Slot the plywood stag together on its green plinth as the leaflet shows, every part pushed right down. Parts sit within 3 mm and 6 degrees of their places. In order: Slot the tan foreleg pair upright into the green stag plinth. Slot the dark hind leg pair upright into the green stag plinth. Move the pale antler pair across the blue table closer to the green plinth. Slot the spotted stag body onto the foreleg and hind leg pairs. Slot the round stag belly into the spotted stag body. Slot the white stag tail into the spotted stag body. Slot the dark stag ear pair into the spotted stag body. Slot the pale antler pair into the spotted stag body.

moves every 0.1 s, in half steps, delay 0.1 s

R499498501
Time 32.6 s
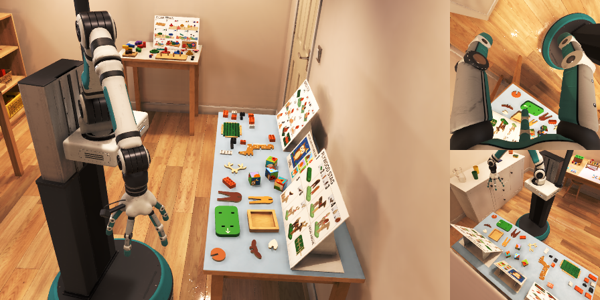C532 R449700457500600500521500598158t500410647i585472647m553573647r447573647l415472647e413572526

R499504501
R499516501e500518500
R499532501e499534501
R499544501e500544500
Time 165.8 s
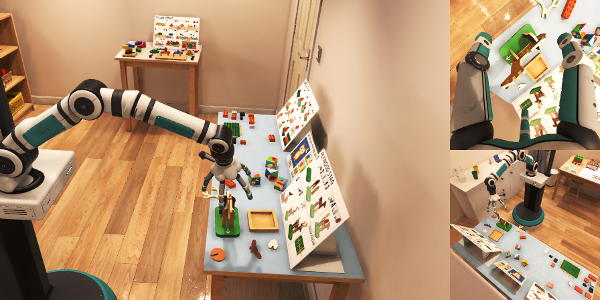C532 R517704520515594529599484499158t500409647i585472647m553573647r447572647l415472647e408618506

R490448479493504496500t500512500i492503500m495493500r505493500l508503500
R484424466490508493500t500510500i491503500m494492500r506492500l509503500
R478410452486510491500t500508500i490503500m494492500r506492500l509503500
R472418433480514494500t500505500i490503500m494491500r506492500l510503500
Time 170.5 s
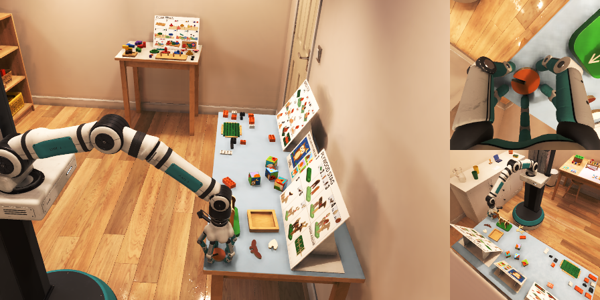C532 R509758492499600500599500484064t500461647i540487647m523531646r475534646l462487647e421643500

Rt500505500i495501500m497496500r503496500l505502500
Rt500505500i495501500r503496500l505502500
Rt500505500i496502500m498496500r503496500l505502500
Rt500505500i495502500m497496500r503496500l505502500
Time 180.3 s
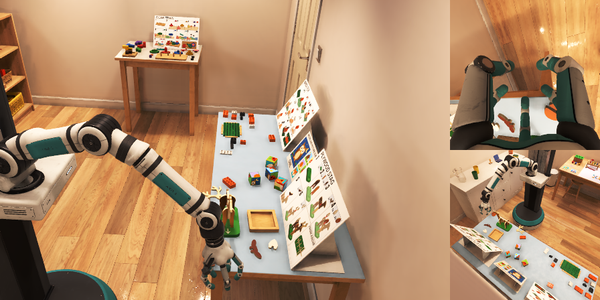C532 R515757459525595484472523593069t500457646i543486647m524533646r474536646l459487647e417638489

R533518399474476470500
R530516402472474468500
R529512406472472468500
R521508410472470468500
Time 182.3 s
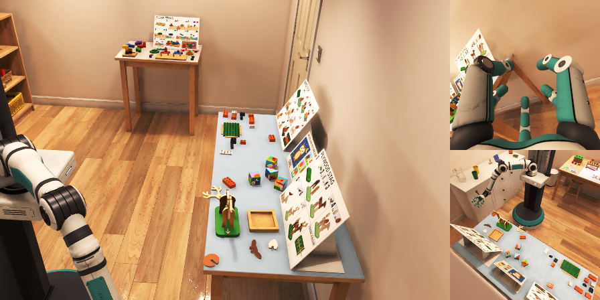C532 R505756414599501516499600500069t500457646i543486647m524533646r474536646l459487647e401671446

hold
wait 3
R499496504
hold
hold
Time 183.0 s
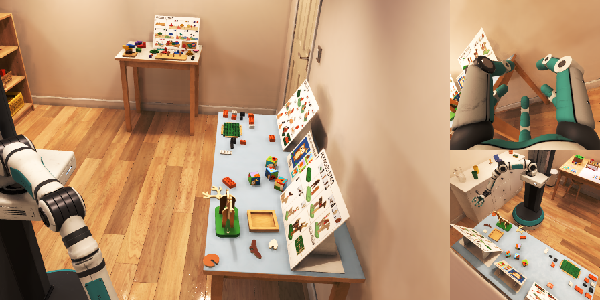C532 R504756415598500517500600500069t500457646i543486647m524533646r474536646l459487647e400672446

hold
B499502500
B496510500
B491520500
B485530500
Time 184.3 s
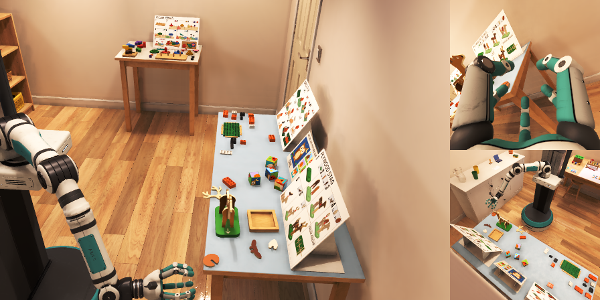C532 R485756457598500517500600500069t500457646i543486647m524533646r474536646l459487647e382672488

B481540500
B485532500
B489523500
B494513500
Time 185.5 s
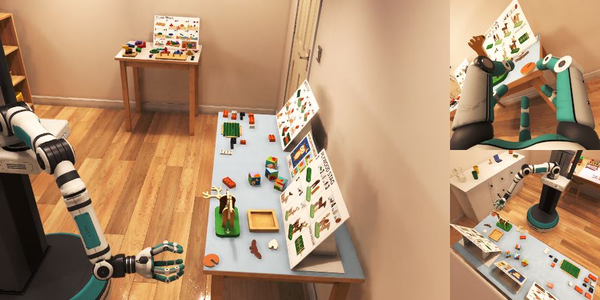C532 R475756479599500517500600500069t500457646i543486647m524533646r474536646l459487647e372672509

R523508503
R528512506501498499500
R525512506
R518510505
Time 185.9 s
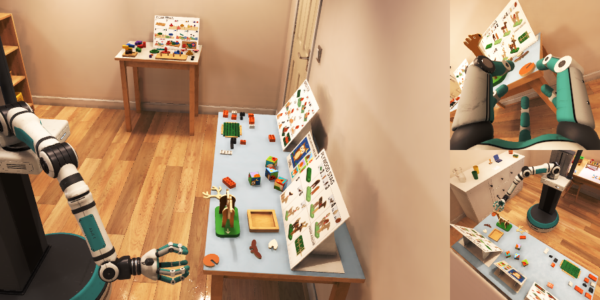C532 R480758479598500518500600501069t500457646i543486647m524533646r474536646l459487647e373676511

R513504504
hold
R500498503
R499498501
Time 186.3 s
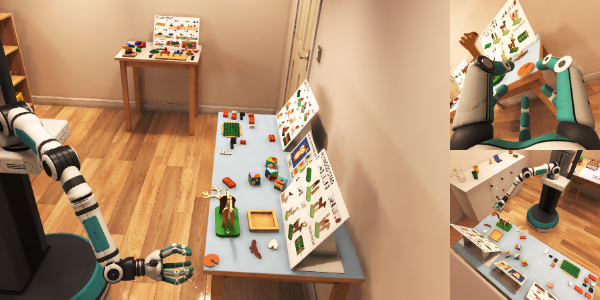C532 R483760480598500518500600501069t500457646i543486647m524533646r474536646l459487647e374680512

hold
Rt500511500i506498500m496493501r505493501l492497500
Rt500509503m496495502r504495502
Rt500510503m496495502r504495502
Rt500513500m495493500r504494501
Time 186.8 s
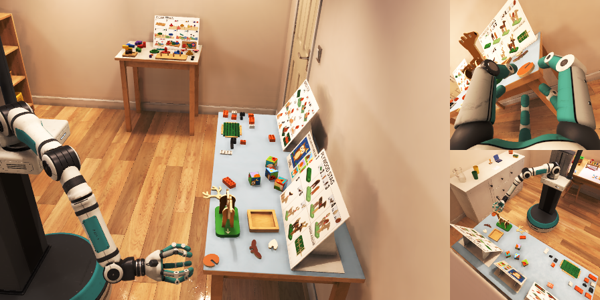C532 R483760480598500518500600501057t500466648i547485647m521529648r477532648l453485647e374680512

Rt500515498m494492499r505493500
Rm494491498r506492499
Rr506491499
Rr505493498
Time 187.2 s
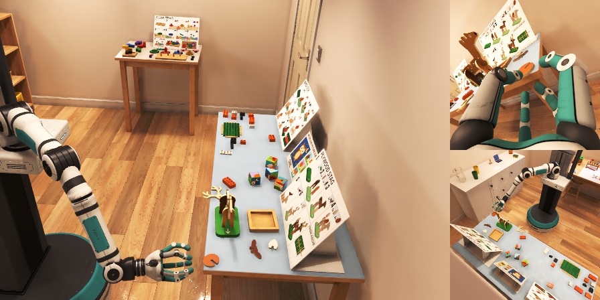C532 R483760480598500518500600501033t500481647i548484646m515520647r483524648l452484647e374680512

Rr503495499
hold
hold
R523504506
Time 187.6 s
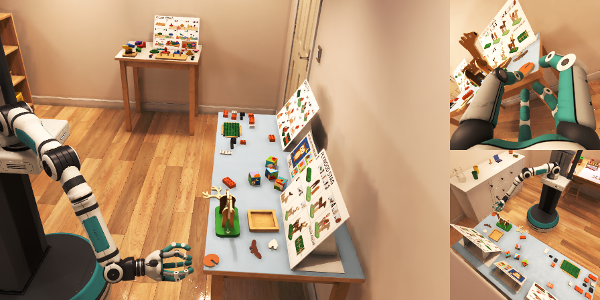C532 R483760480598500518500600501026t500481647i548484646m513518647r487518647l452484647e374680512

R545510509
R552508511497500500500
R545500509
R532498508
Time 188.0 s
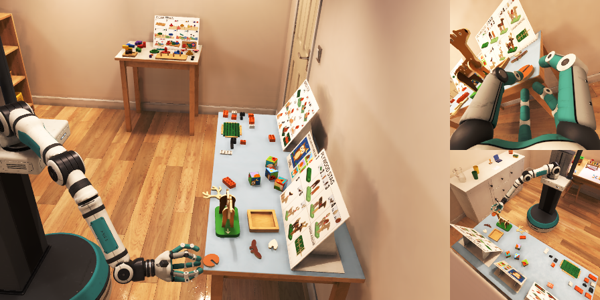C532 R492761481598500519500600500026t500481647i549484646m513518646r487518647l452484647e376687515

R524496505m502503503
R520494506m504504504
Rm506506505r501502501
Rm508509506r502504501
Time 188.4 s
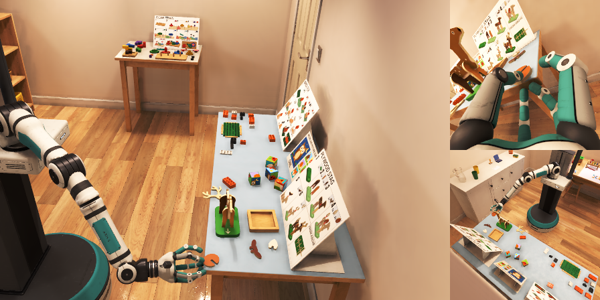C532 R494763481598501518499600500021t500481647i549484646m509512642r486516646l452484647e376691517

Rm509512506r503506502
Rt500510500m497496501r502505502
Rt500511499m495495500r507496500
Rt500510498
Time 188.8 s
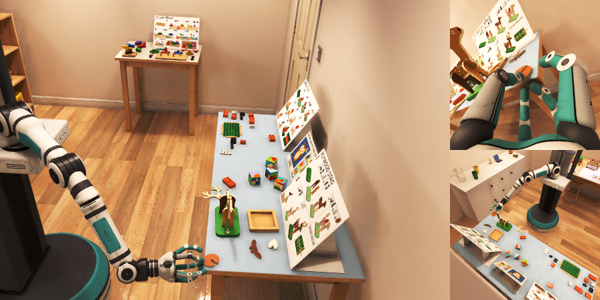C532 R494763481598501518499600500016t500486648i549484646m509511642r487516645l452484647e376691517

Rt500511496m495495499
Rt500504499m495495499
Rt500503499m496495499
Rt500501499m496494499
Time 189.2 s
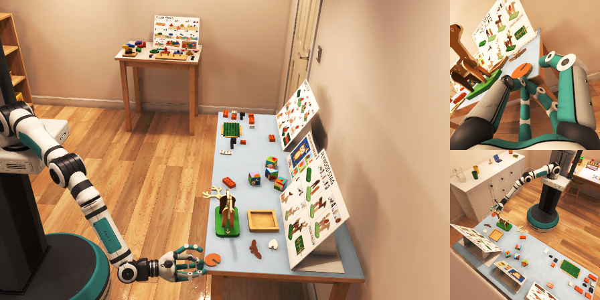C532 R494764482598502519498600500003t500494646i549484646m504506642r491514645l452484647e376691517

Rt500500499m499497501
Rm500499502
Rt500501499m500498501
Rm501497501
R518482502m502497501
Rm504497502
R516482502m506499503
R500482497t500503499m509501504
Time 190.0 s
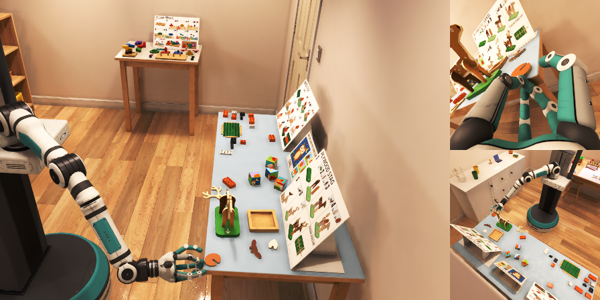C532 R494764482598501518498600500003t500491647i549484646m501503643r490513646l452484647e376691517

R482480493
R458478488m502504502
R444472482503506503500r501499500
R468462464505518514500
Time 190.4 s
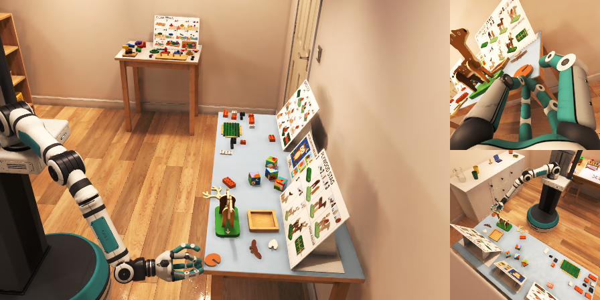C532 R490761481598500518500600500005t500492646i549484646m508505647r493513646l452484647e376685515

R498460452509530527500
R505462448514536534500
R498466452516538534500
R485468459516538534500
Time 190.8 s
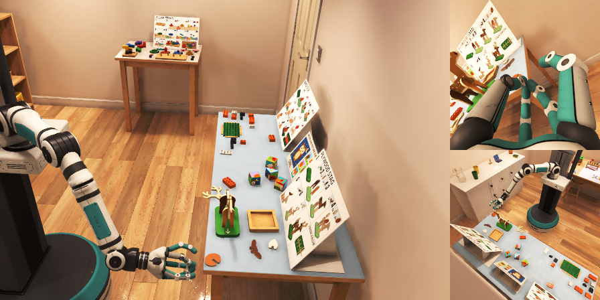C532 R487754470599517499483598508004t500493646i549484646m506506647r493513646l451484647e376665514

R475470468519538534500
R462472478519538534500
R454474489521538533500
R449476502522536532500
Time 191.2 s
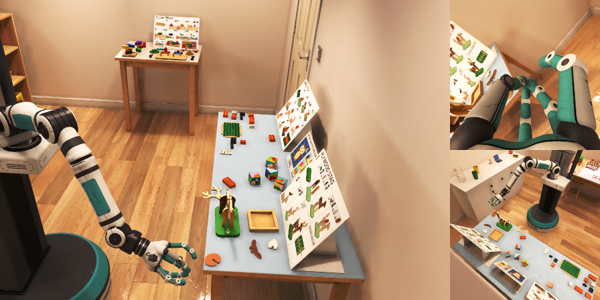C532 R480749461585545474463587532004t500493646i549484646m506506647r493513646l451484647e374640520

R448480509519530529500
R453484512517524523500
R460486513514520517500
R472490511510514513500
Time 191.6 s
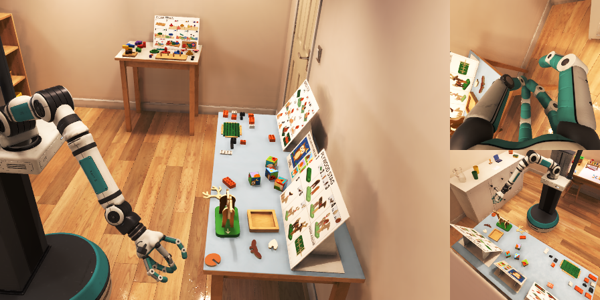C532 R469745463569564466457574552004t500493646i549484646m506506647r493513646l451484647e371628526

R480492508506508509500
R489494505
R494498503501502501500
hold
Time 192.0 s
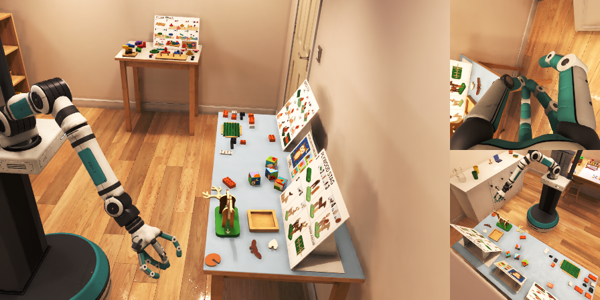C532 R465744464564569464457570557004t500493646i549484646m506506647r493513646l451484647e370626527

hold
hold
B506500500
B516500500
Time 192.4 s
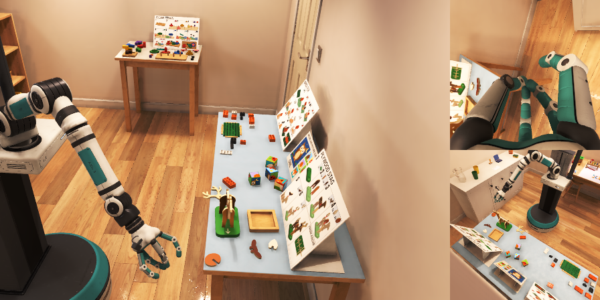C532 R466744464563569464457569558004t500493646i549484646m506506647r493513646l451484647e371626527

B526500500
B535499500
B542499500
B545500500
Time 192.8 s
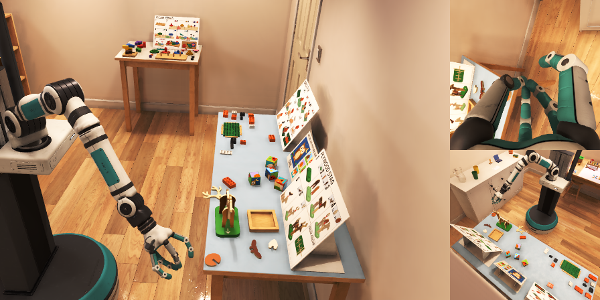C532 R478744464563569464457569558004t500493646i549484646m506506647r493513646l451484647e381626527

B545500500
B543500500
B538500500
B530499500
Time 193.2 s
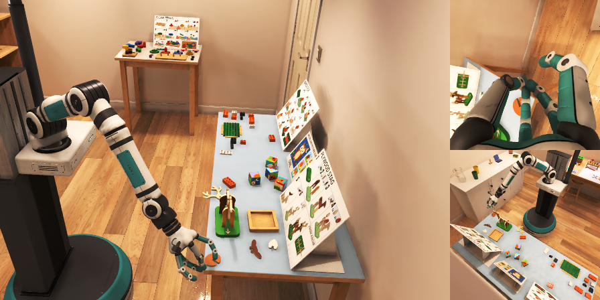C532 R498745463563569464457569558004t500493646i549484646m506506647r493513646l451484647e400626526

B520499500
B509500500
hold
hold
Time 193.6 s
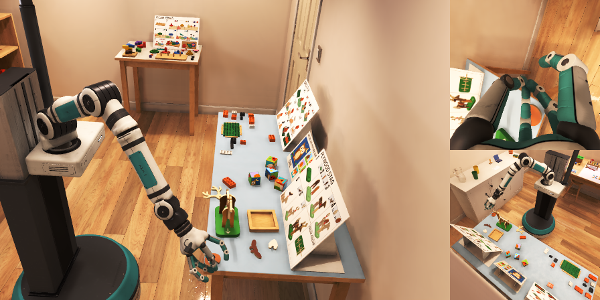C532 R505745463563569464457569558004t500493646i549484646m506506647r493513646l451484647e409626526

hold
hold
hold
hold
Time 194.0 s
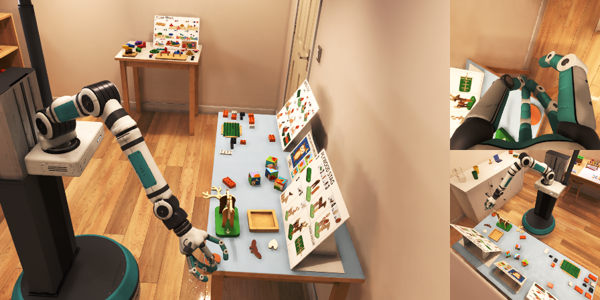C532 R505745463563569464457569558004t500493646i549484646m506506647r493513646l451484647e409626526

hold
R500498492504510507500
R502500484510520513500
R502502484515528519500
R499500490521536524500
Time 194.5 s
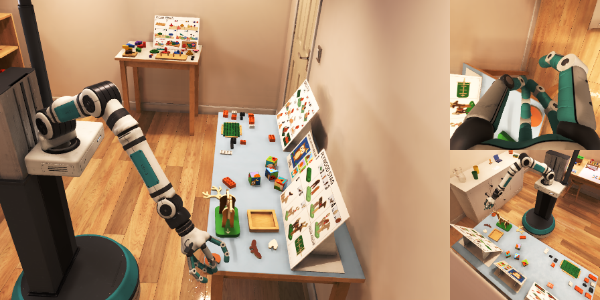C532 R505745461557573462458565563004t500493646i549484646m506506647r493513646l451484647e410627526

R499494504528540526500
R500490523532538527500
R501486544535536528500
R500480558536534526500
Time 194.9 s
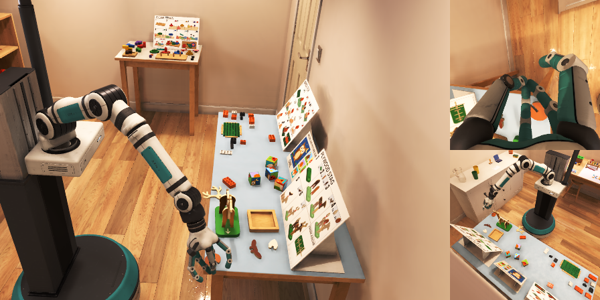C532 R504745462531589466468543585004t500493646i549484646m506506647r493513646l451484647e414631528

R500478569535528525500
R499478571532520522500
R499484562528514517500
R499490551522512515500
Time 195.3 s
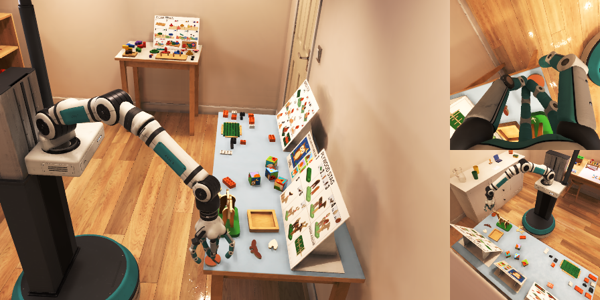C532 R504741476509599486483515597004t500493646i549484646m506506647r493513646l451484647e418635530

R498500535515508510500
R498506521511504506500
R498504510
hold
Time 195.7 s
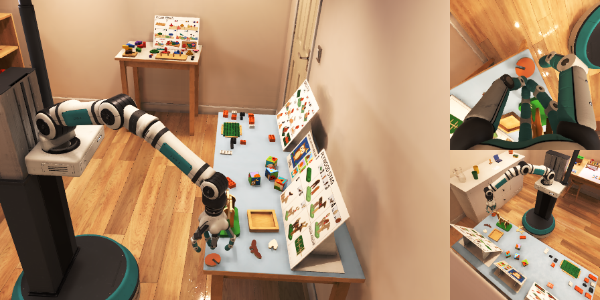C532 R504741485500600499488501599004t500493646i549484646m506506647r493513646l451484647e421640531

hold
R499498501
Rt500492500i494502500m503506501r494504500l508503500
Rt500491500
Rt500491499m503506501r495505500
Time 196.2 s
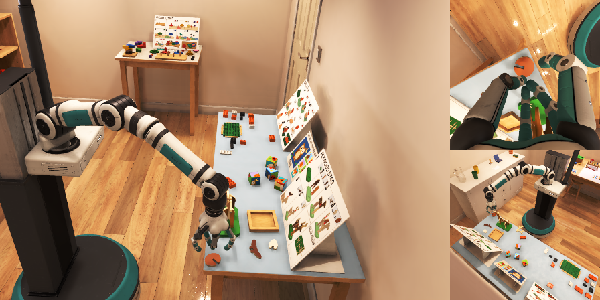C532 R504742485500600500488500599009t500489646i546485647m507509647r491514646l455485647e421640531

Rt500491498m503506500r496505499
Rt500490499m504506500r496506499
Rt500487501m504506500r496506499
Rt500484502m504506500r495507501
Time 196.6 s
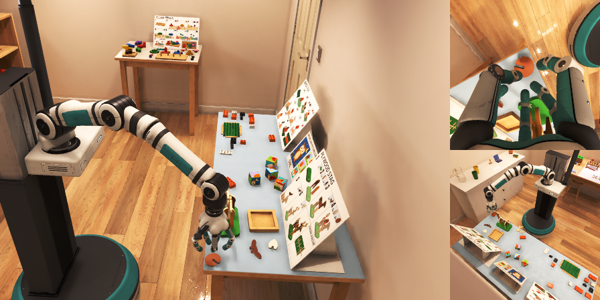C532 R504742485500600500488500599028t500477644i543486647m511515647r486520645l459487647e421640531

Rt500483502m504506499r494508501
Rt500487501m504506499r494509501
Rm504505499r494509501
Rm505506500r494509501
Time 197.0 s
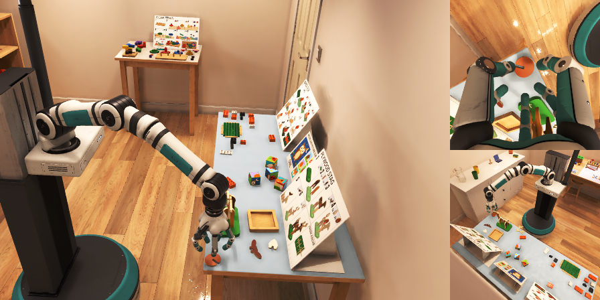C532 R504742485500600500488500599054t500458647i543486647m516522646r479529646l459487647e421640531

Rm505507500
Rm506508500
Rm505507500
hold
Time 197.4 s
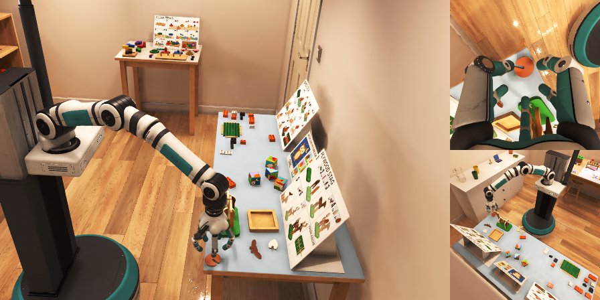C532 R504742485500600500488500599067t500457647i543486647m522530646r474536647l459487647e421640531

hold
hold
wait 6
R499518501500498500500
R501540501
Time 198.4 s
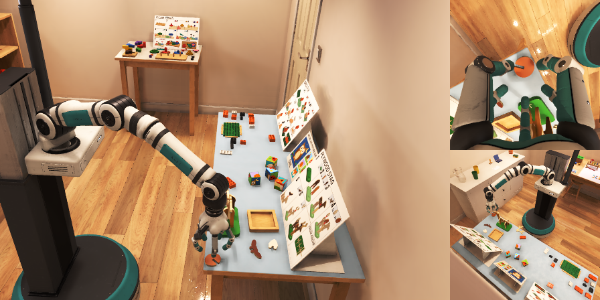C532 R504742485500600500488500599070t500457647i543486647m524533646r474536647l459487647e421640531

R501554501500498500500
R501556501
R501548501
R499536501
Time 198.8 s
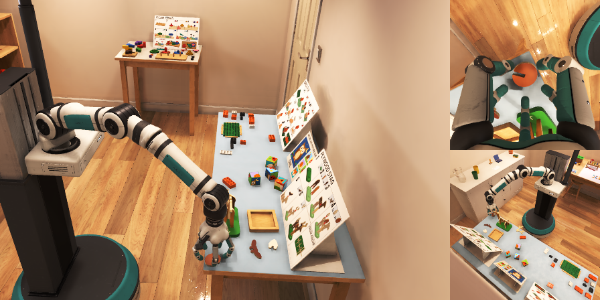C532 R505755486499600500487500599070t500457647i543486647m524533646r474536647l459487647e424649530

R499522501
R499512501
R499504501
hold
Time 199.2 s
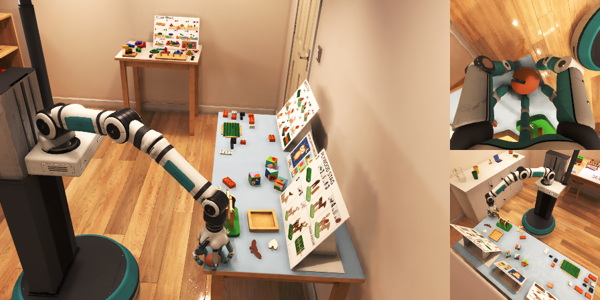C532 R505759486500600500487500599070t500457647i543486647m524533646r474536647l459487647e424651529

Rr499500500
hold
Rt500502500i498501500m499499500r501498500l502500500
Rt500505500i495502500m497496500r503496500l505501500
Rt500505500r503496500
Rt500505500i495501500m497496500r503496500l505502500
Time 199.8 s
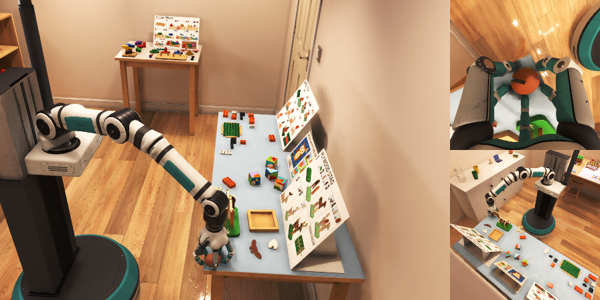C532 R505759486500600500487500599062t500461647i539487647m522531646r476533647l463488647e424651529

Rt500505500i495501500m497496500r503496500l505502500
Rt500505500i495501500r503496500l505502500
Rt500505500i495502500m497496500r503496500l505502500
Rt500501500i500501500m497496500r500499500l505502500
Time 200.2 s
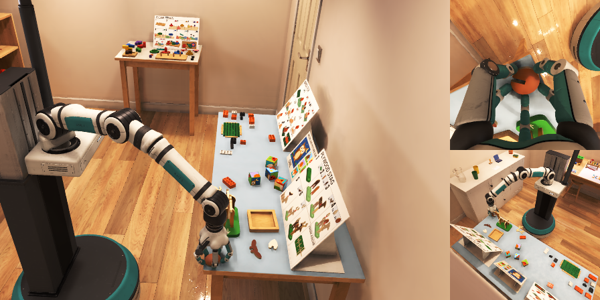C532 R505759486500600500487500599054t500466647i535489647m520527647r478530647l468490647e424651529

Rt500503498i496502498m498497498r503496498l504501498
Rt500508497i489503496m494492496r507490496l510503496
Rt500512495i484505494m491488493r510486493l515505493
Rm491488494
Rt500510496i486503495m493490495r508488495l513505495
R497504500500498500500t500503499i491503497m495494497r505493497l508503497
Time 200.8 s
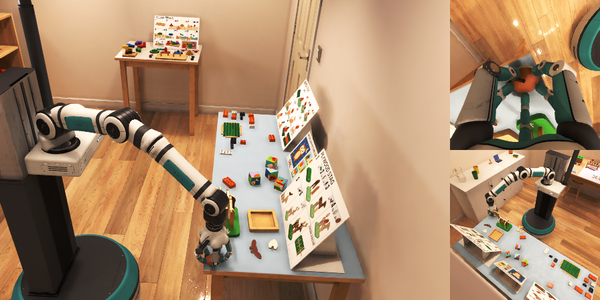C532 R505758486500600499487501599042t500472644i531490645m517523644r482526645l472490645e424651529

Rt500504499i490503497m495493497r506492497l509504497
Rt500505498i489504496m494492496r506491496l510504496
Ri488504495r507490496l511504495
hold
R496502501
R496500501
R497498500
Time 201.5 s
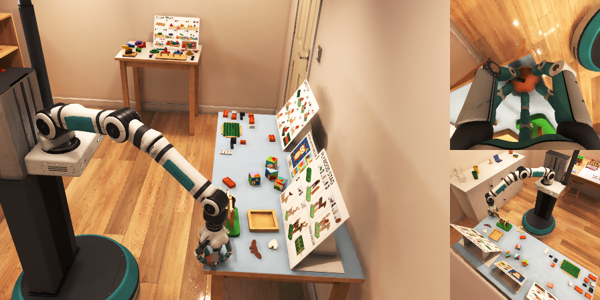C532 R505758486500600499486501599042t500472644i531490645m517523645r482526645l472490645e424651529

hold
R499496501
R497494503
R499490501
R499484501
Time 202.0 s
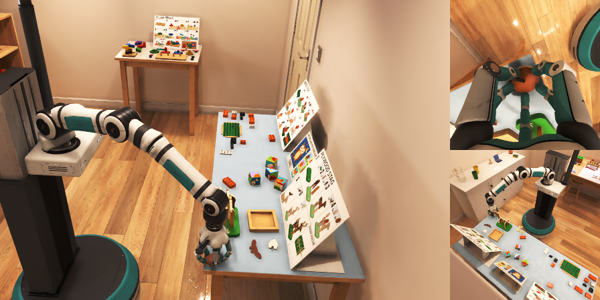C532 R505758486500600500486500599042t500472644i531490645m517523645r482526645l472490645e424650529

R499478501
R499474501
R497474500
R497484500
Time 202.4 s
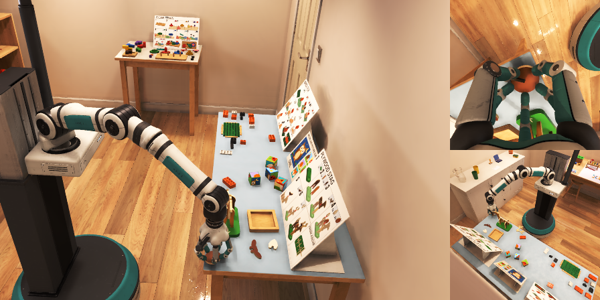C532 R505754486500600499486501599042t500472644i531490645m517523645r482526645l472490645e423648530

hold
hold
R498472507500504500500
R494448517500510500500
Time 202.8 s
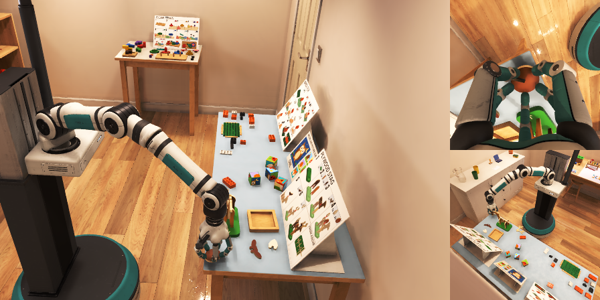C532 R504752486500600500486500599042t500472644i531490645m517523645r482526645l472490645e423645530

R485452534500520500500
R476476550500530500500
R481504546500526500500
R485524531500518500500
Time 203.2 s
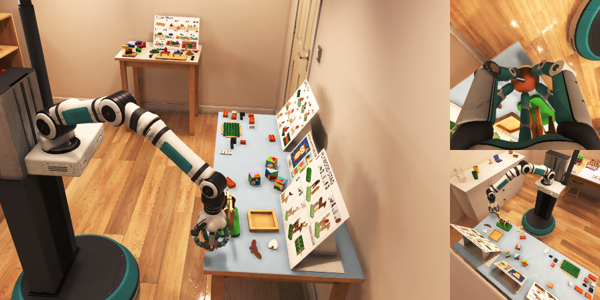C532 R502744492500600499501501600042t500472644i531490645m517523645r482526645l472490645e420635534

R490532515
R494524506
R496514501
R497504500500502500500
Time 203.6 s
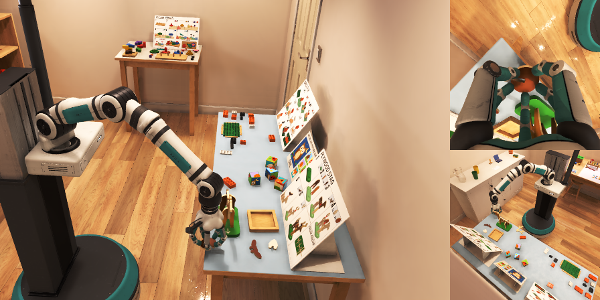C532 R500750497500600499509501600042t500472644i531490645m517523645r482526645l472490645e421635535

hold
R499496501500500500500
hold
hold
hold
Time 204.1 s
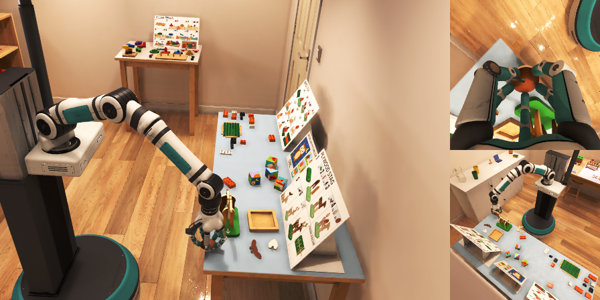C532 R500750497500600499509501600042t500472644i531490645m517523645r482526645l472490645e421635535

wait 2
R497506500500502500500
R496516499500504500500
R494522500500504500500
R496524501
R496520501500502500500
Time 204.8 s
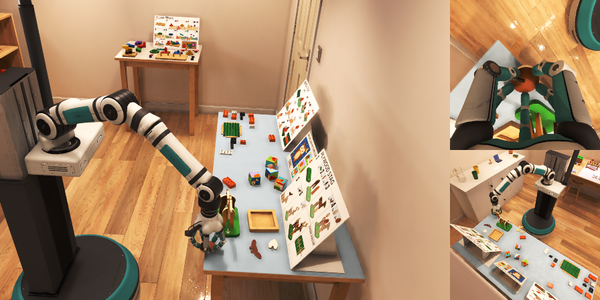C532 R500753497500600500511501599042t500472644i531490645m517523645r482526645l472490645e422637535

R497514500
R499508499
hold
R499500501
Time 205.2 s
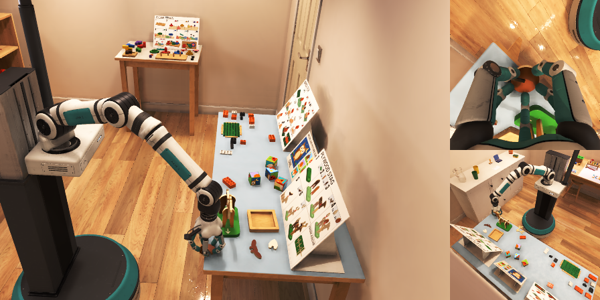C532 R499757497499600500512501599042t500472644i531490645m517523645r482526645l472490645e422639534

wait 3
Rt500496498i503499499m502502499r498502499l497499499
hold
hold
Rt500491502i505499501m502504501r497504501l496499501
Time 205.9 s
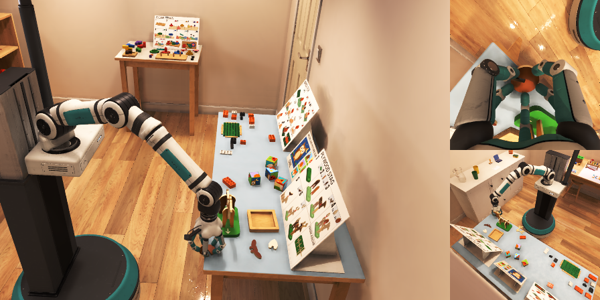C532 R499758497499600500512501599045t500470643i532489644m518523644r481526645l471490644e422639534

Rt500489503i506498501m503505501r497505501l494499501
Rt500491503i506498502m503506502r496505502l494499502
Ri506498501m504506502r496505501l494498501
Rt500498501r497505501l494498501
